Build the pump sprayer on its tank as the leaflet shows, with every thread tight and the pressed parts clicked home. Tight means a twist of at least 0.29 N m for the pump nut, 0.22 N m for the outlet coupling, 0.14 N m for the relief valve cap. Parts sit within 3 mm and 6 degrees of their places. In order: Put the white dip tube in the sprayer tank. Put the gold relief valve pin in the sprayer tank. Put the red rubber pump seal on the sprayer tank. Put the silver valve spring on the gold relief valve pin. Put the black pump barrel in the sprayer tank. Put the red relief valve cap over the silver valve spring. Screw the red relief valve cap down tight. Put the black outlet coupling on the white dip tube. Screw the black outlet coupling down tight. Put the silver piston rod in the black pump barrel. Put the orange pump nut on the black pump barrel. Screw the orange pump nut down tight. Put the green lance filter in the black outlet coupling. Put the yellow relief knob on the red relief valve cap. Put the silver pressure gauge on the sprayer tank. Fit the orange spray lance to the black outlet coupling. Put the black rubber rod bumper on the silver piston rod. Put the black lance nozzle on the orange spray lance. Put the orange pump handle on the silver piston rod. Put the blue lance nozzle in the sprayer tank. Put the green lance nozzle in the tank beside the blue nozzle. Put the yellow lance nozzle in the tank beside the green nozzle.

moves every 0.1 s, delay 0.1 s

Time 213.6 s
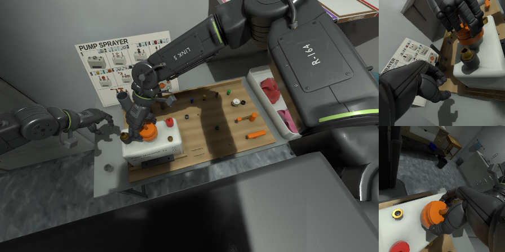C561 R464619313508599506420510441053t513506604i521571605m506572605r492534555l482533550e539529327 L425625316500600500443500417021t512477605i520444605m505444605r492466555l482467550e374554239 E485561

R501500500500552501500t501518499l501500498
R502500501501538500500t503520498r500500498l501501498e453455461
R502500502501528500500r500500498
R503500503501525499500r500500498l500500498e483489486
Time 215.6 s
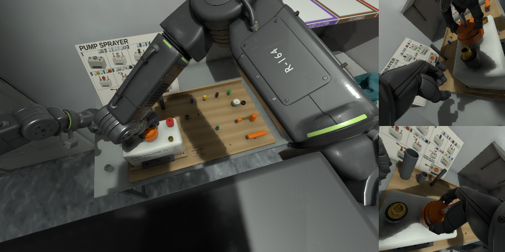C561 R465619313498600492526508596051t514507604i521570606m505570605r491536547l482535543e517531320 L426625316500600500444500417021t512477605i520444605m505444605r492466555l482467550e375554239 E485561

Rt499515499i498492499m500493499
Rt500506500i499497500m500497500
R501500499t500499500i500501500m500501500
Rt500499500i500501500
Rt500498500i500502500m500502500
Rt500498500i500502500m500502500
Rt500496500i500504500m500505500
Rt499494500i499508500m500509501r500498502l500500502
Ri499506500m500507501r500498505l501498504
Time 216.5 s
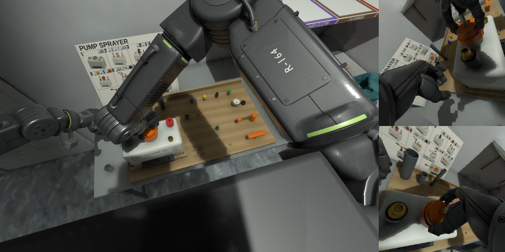C561 R465619313498600491526509596060t514503604i521575606m505575605r491536547l482535543e517531320 L426625316500600500444500417021t512477605i520444605m505444605r492466555l482467550e375554239 E485561

Ri499503500r500499504l501498505
R501500499500499500500m500500499r500500503l500499503
R501499499500490500500m500499500r500500502l500500502e509507506
R501499500500477500500e519512512
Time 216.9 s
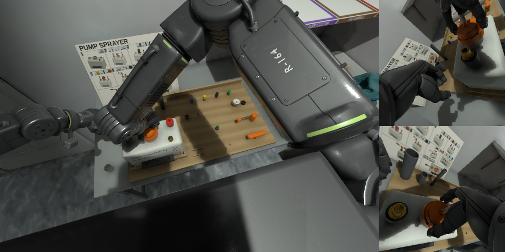C561 R465619313498600491525509596069t513498604i520580606m505580605r491534552l482534548e517532320 L426625316500600500444500417021t512477605i520444605m505444605r492466555l482467550e375554239 E485561

R501499500500460500500r500500502l500500501
R502499500500445501500t500501500l500500501
R502499498500436501500r500500502e544501515
R501498497500433501500e557517519
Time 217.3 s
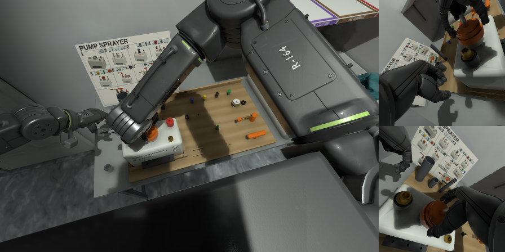C561 R465619313504600491466509593068t513499604i520580606m505579605r491534554l482534549e529533325 L426625316500600500444500417021t512477605i520444605m505444605r492466555l482467550e375554239 E485561

R501498498500432500500e556521516
R501499499500432500500r500500501
R502499499500434501500
R501500498499437501500
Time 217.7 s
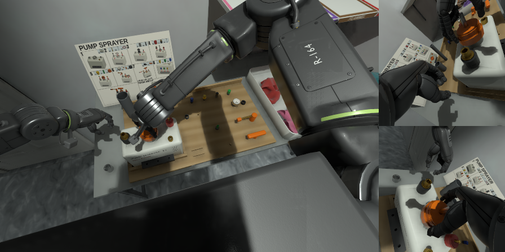C561 R465619312510599496413510547068t513499604i520580606m505579605r491534555l482534549e544536329 L425625316500600500443500417021t512477605i520444605m505444605r492466555l482467550e374554238 E485561

R501498498499443501500e491465490
R499497500499452502500e496489497
R498497501500458503500e513526507
R500499500499459502500
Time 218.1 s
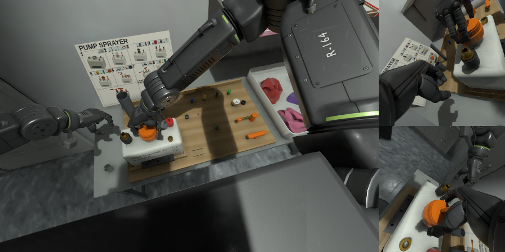C561 R465619313510599502402510483068t513499604i520580606m505580605r491534556l482534549e544531328 L426625316500600500444500417021t512477605i520444605m505444605r492466555l482467550e375554239 E485561

R503500500499451501500
R503499499499442500500
R502499498499435500500
R501499497499432500500e466530496
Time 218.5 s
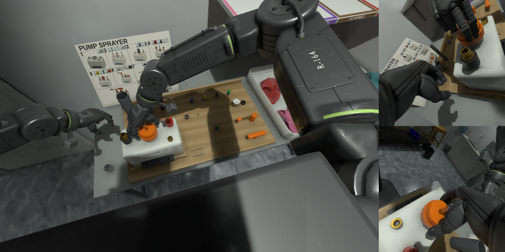C561 R465619313507600507429510430068t513499604i520580606m505580605r491534556l482534549e545550330 L425625316500600500444500417021t512477605i520444605m505444605r492466555l482467550e374554238 E485561

R501500497500431501500e455511494
R501500498500432501500e447489489 Le500499502
R502501499500437500500e446476486
R502499500501446499500e450469483 Le501498503
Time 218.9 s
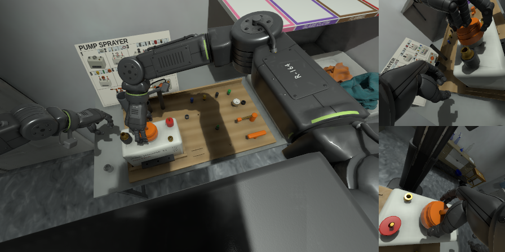C561 R465618312499600508503508400068t513499604i520580606m505580605r491534556l482534549e530549327 L426624316500600500444500417021t512477605i520444605m505444605r492466555l482467550e374553238 E485561

R502500500501464499500
Re482489492
hold
R502499501501499500500
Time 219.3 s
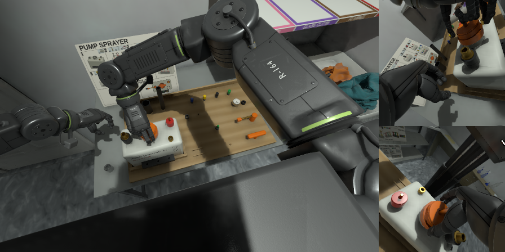C561 R465619312496600507542508410068t513499604i520580606m505580605r491534556l482534549e522544324 L426625316500600500444500417021t512477605i520444605m505444605r492466555l482467550e375554239 E485561

hold
hold
hold
hold
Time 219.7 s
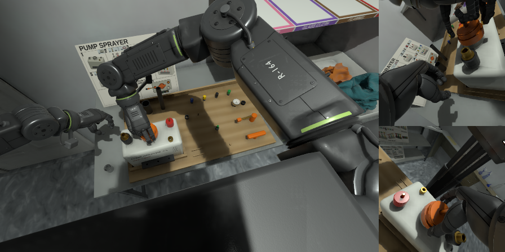C561 R465619313496600508543508410068t513499604i520580606m505580605r491534556l482534549e521544324 L426625316500600500444500417021t512477605i520444605m505444605r492466555l482467550e374554239 E485561

R501500498
R501500498
hold
hold
Rt500503500i500498500m500498500l501499501
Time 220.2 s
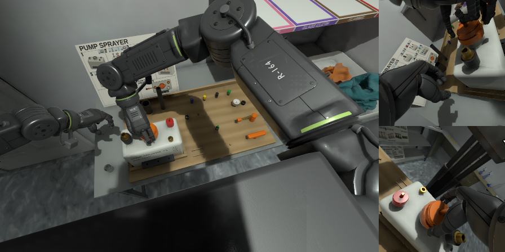C561 R465619312496600508543509410067t513500604i520579606m505579605r491534556l482534549e521544324 L426625316500600500444500417021t512477605i520444605m505444605r492466555l482467550e375554239 E485561

Rt500505500i500496500m500495500
Rt500505500
R502500500t500505500i500496500m500495500
Rt500505500i500496500m500495500
Rt500505500i500496500m500495500
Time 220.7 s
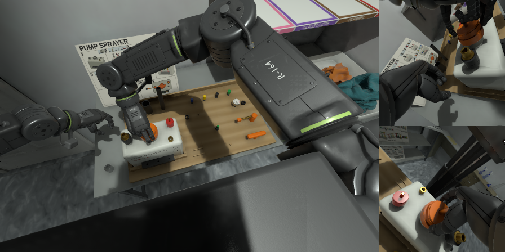C561 R465620312496600508543509410056t513505604i520574606m505574605r491534556l482533550e521544324 L426625316500600500444500417021t512477605i520444605m505444605r492466555l482467550e375554239 E485561

R502499499t500499500i500496500m500495500
Rt500499500i500496500m500495500
Ri500496500m500500499
Ri500496500
R501500500500502500500t500504501i500499500m500498500
